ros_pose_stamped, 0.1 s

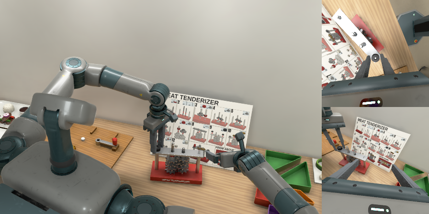R 608 -273 228, 65 53 -54, 63 -78 0, 128. L 581 10 151, 0 0 -100, -99 14 0, 38. Base. Camera -460 -565 1169, 73 39 -57, 49 -87 2
right_pose: {position: {x: 0.6082, y: -0.2734, z: 0.2279}, orientation: {x: -0.828, y: -0.294, z: -0.450, w: 0.159}}
right_gripper: {position: 0.1280}
left_pose: {position: {x: 0.5813, y: 0.0100, z: 0.1508}, orientation: {x: 0.656, y: -0.755, z: -0.002, w: 0.001}}
left_gripper: {position: 0.0380}
base: {forward: 0.0000, left: 0.0000, turn_left: 0.000}

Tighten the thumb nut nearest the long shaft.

right_pose: {position: {x: 0.6082, y: -0.2735, z: 0.2278}, orientation: {x: -0.828, y: -0.294, z: -0.450, w: 0.158}}
left_pose: {position: {x: 0.5813, y: 0.0097, z: 0.1509}, orientation: {x: 0.656, y: -0.755, z: -0.003, w: 0.001}}
left_gripper: {position: 0.0340}
base: {forward: -0.0001, left: 0.0000, turn_left: 0.000}
